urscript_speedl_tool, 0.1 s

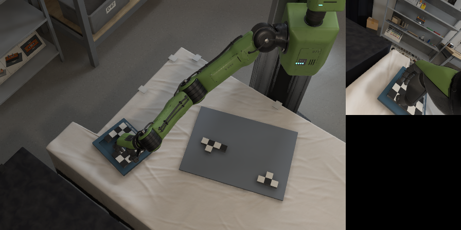R -215 1647 807, -10 99 -8, -79 -3 61, 35, tips 15 22 125, 24 72 126, 7 72 125, -10 40 66. Base. Camera 1753, -1 86 52, 100 1 0

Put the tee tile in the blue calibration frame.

speedl(in_tool([0.000, 0.000, 0.000, 0.00, 0.00, 0.00]), a=5)
rq_move(162)
set_thumb([0.000, 0.000, 0.000])
set_index([0.000, 0.000, 0.000])
set_middle([0.000, 0.000, 0.000])
set_ring([0.000, 0.000, 0.000])
set_base([-0.048, -0.001, 0.58])
